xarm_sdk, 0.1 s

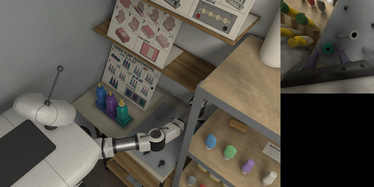R 840 -281 55, -16 -13 -98, -65 76 0, 58. Base. Camera 6 -603 1423, 46 43 -78, 67 -74 -1
arm.set_servo_cartesian([839.9, -280.8, 55.0, 179.8, -11.7, -139.2])
arm.set_gripper_position(444)
base.move(0.0, 0.0, 0.0)

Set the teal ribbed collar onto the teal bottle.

arm.set_servo_cartesian([839.6, -280.6, 52.4, 179.8, -11.7, -139.4])
